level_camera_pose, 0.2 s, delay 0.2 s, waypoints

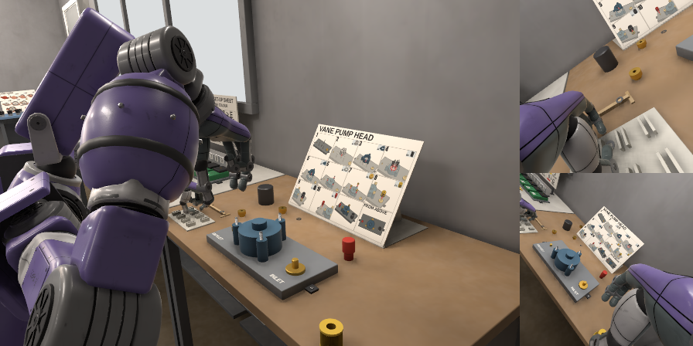R -70 196 566, 0 100 0, 59 0 81, 52, tips 15 13 124, 23 80 125, 6 81 125, -10 40 66. L -250 502 1214, 2 100 2, -77 2 -63, 9, tips 17 -30 106, 18 -64 107, 6 -44 74, -10 -40 66. Base. Camera 517, -2 30 95, 100 7 0
R482549391500600500559500581052t500500500i500500500m500500500r500500500 L438626554502600502423502437009t500500500i500500500m500500500r500500500 B500500500

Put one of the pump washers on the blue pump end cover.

R482549391500600500559500581053t499498500 L438626554502600501423502437008 B501500500
